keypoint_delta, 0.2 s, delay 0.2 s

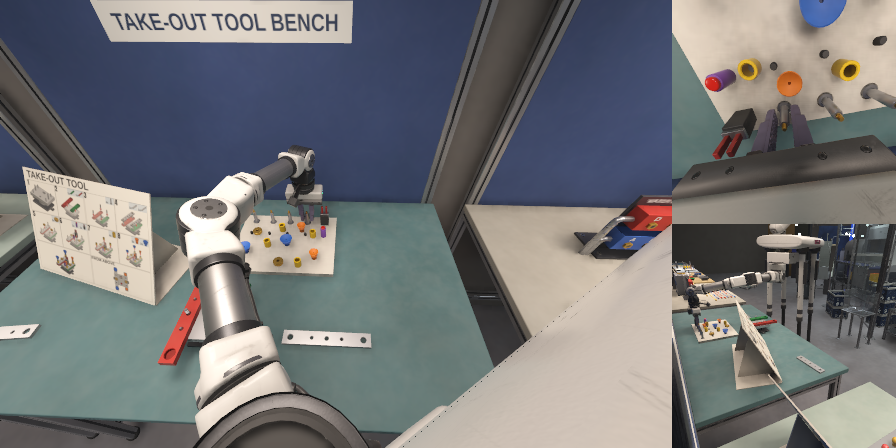R -98 586 636, 0 100 1, -100 0 3, 20. Base. Camera 628, 0 70 72, 100 0 0

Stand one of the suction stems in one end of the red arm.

R500491500480500501520500499
